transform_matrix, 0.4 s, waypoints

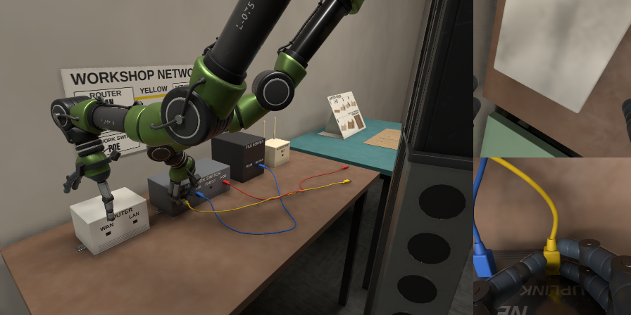R 522 -23 59, 5 -8 -99, 25 97 -7, 9, tips 0 -13 144, 12 13 146, -12 12 146. L 640 222 149, 34 0 -94, -94 0 -34, 126, tips 0 75 145, 12 -74 147, -12 -74 147. Base. Camera 5 640 514, 41 -84 -35, -90 -44 0
right matrix: -0.967 0.250 0.055 0.522 0.245 0.966 -0.084 -0.023 -0.074 -0.068 -0.995 0.059; gripper: 0.009; thumb: 0.000 -0.013 0.144; index: 0.012 0.013 0.146; middle: -0.012 0.012 0.146
left matrix: 0.000 -0.940 0.340 0.640 -1.000 -0.001 -0.002 0.222 0.002 -0.340 -0.940 0.149; gripper: 0.126; thumb: 0.000 0.075 0.145; index: 0.012 -0.074 0.147; middle: -0.012 -0.074 0.147
base: 0.000 0.000 0.000

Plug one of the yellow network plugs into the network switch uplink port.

right matrix: -0.967 0.249 0.050 0.520 0.245 0.966 -0.084 -0.023 -0.069 -0.069 -0.995 0.059; gripper: 0.018; thumb: 0.000 -0.018 0.144; index: 0.012 0.018 0.146; middle: -0.012 0.018 0.146
left matrix: 0.000 -0.940 0.340 0.639 -1.000 -0.001 -0.003 0.223 0.003 -0.340 -0.940 0.149
